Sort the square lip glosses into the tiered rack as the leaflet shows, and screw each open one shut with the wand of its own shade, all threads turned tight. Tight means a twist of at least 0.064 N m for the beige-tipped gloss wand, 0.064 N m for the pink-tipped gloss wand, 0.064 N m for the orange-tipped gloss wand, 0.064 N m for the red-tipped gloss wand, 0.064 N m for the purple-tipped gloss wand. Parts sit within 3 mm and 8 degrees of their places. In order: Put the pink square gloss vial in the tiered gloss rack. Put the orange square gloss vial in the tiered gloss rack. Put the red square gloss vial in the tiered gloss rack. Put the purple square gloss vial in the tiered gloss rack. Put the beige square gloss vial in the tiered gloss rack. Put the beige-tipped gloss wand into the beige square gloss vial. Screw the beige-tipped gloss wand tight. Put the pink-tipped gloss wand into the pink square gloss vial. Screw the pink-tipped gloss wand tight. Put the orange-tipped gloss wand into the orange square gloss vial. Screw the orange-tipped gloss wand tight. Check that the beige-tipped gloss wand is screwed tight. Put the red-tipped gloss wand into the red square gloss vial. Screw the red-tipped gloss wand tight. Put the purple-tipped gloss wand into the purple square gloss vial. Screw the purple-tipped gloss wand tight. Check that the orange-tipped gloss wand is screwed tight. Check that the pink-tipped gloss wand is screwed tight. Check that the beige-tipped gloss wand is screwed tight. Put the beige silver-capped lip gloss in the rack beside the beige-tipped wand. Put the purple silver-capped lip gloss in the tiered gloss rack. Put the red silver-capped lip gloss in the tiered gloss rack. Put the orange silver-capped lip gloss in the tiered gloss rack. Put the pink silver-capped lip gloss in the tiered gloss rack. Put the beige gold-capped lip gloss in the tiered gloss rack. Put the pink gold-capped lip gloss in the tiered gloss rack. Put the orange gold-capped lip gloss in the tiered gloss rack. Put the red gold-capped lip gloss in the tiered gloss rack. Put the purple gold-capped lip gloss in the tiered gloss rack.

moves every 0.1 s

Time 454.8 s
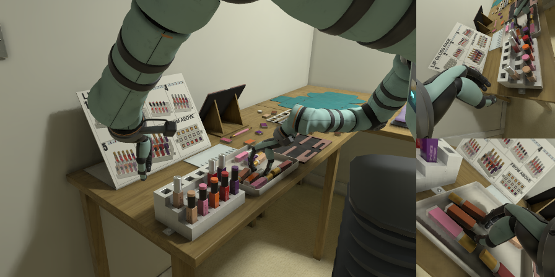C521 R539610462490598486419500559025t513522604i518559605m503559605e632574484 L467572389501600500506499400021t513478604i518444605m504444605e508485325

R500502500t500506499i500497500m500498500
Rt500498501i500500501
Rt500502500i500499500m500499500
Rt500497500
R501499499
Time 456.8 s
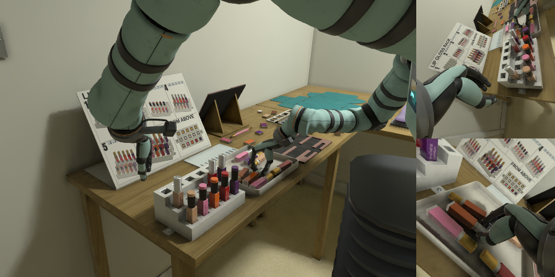C521 R539611462490598486419500559012t513527604i517552605m503552605e632574484 L467573389501600500506499400021t513478604i518444605m504444605e508485325

R501490499
R500488500
R500487500
R498486500503498500500
R496486500509494501500
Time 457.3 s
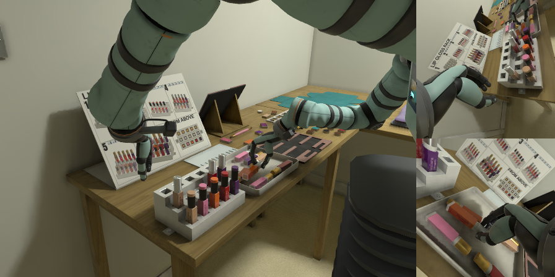C521 R538604462490599489418498557012t513527604i517552605m503552605e630573485 L467572389501600500506499400021t513478604i518444605m504444605e508485325

R495485500513490502500
R494486500515489502500e489492509
R493486499515490502500
R493486499514490502500
R493486498514490502500
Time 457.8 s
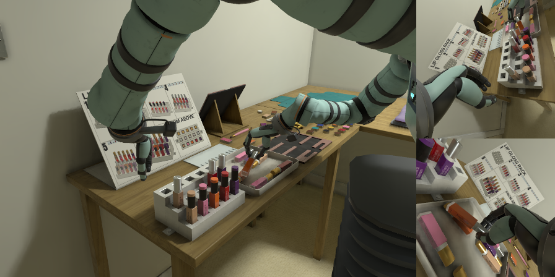C521 R534597463486598515409481536012t513527604i517552605m503552605e625570488 L467573389501600499506499400021t513478604i518444605m504444605e508485325

R493486496515490502500
R493486496515489502500
R492487496514489502500
R492487495514490502500e486490507
R492487495514490502500
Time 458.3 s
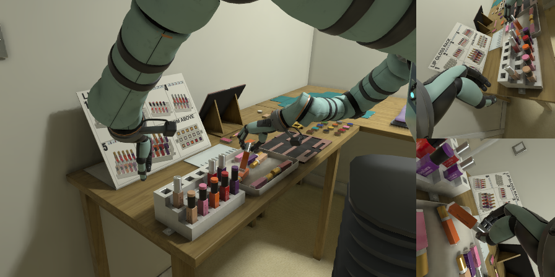C521 R529590461477589539405471510012t513527604i517552605m503552605e618566491 L467572389501600500506499400021t513478604i518444605m504444605e508485325

R492487495514490502500t500515495i500490496m501494497
R492487495515490502500
R493487494515489502500
R493488493514489502500
R492488493514490502500
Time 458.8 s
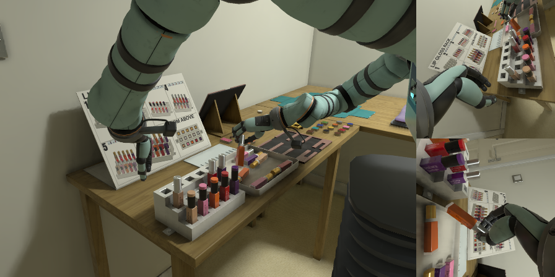C521 R524583459464575556407469482012t513527604i517552605m504552605e612561494 L467573389501600500506499400021t513478604i518444605m504444605e508485325

R492488493514490502500
R492488492514490502500
R493488492515490502500e486486505
R493489492515489502500
R494491492514489502500
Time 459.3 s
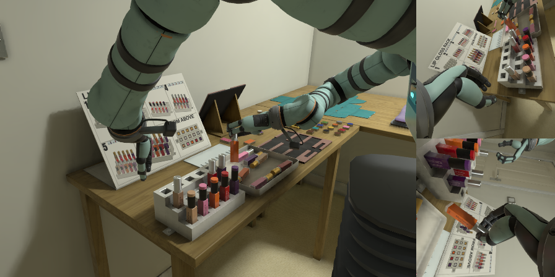C521 R519577455449555567414474456012t512527604i517552605m504552605e605555496 L467573389501600500506499400021t513478604i518444605m504444605e508485325

R495492491514490502500
R495492491514490502500
R495493491515490501500
R495494491515490501500
R495495491514489502500
